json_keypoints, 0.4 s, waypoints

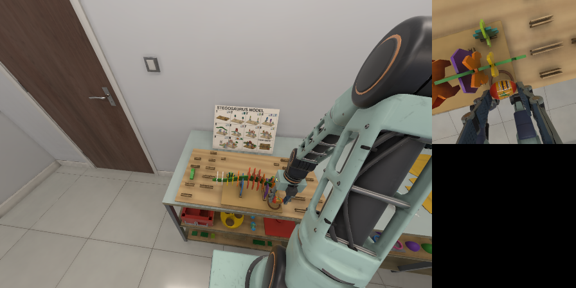R 350 -105 92, 1 -1 -100, -2 -100 1, 55. Base. Camera 2 145 735, 73 9 -68, 12 -99 0
{"arm": {"points": [349.0, -103.4, 212.1, 350.5, -67.5, 91.7, 348.8, -142.0, 92.6]}, "base": [0.0, 0.0, 0.000]}

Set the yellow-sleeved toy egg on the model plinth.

{"arm": {"points": [349.1, -103.8, 209.5, 350.6, -70.0, 89.1, 349.0, -140.4, 90.0]}, "base": [0.0, -0.1, 0.000]}
